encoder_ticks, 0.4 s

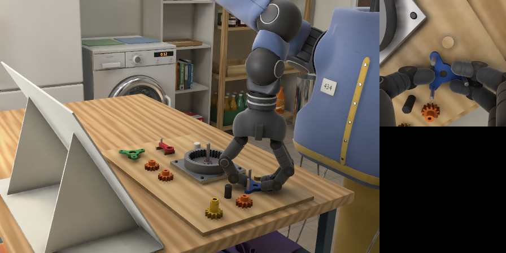R joints 122 4 -108 109 -65 25 57, 602 175 15, 0 0 -100, -75 66 0, 22, tips 0 -23 158, 15 21 159, -15 21 159. Torso joints 479. Camera 1212 891 450, -50 -81 -31, -86 51 3
3435,2092,824,3286,1307,2330,2695,22,0,-23,158,15,21,159,-15,21,159,479

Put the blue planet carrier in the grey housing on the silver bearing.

3438,2093,826,3285,1306,2334,2693,7,0,-18,155,15,16,158,-15,16,158,479
